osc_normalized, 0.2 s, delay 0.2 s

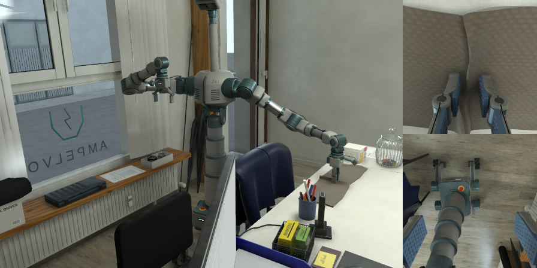R 361 -130 1174, 0 0 -100, 0 -100 0, 96. L 91 769 759, -1 0 -100, 99 -14 -1, 20. Base. Camera 1949 1033 1539, -83 -48 -27, -49 87 -4

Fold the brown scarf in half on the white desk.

[0.000, 0.000, 0.000, 0.000, 0.000, 0.000, -1.00, 0.015, 0.002, -0.005, -0.008, -0.008, -0.002, 0.88, 0.000, 0.000, 0.000]
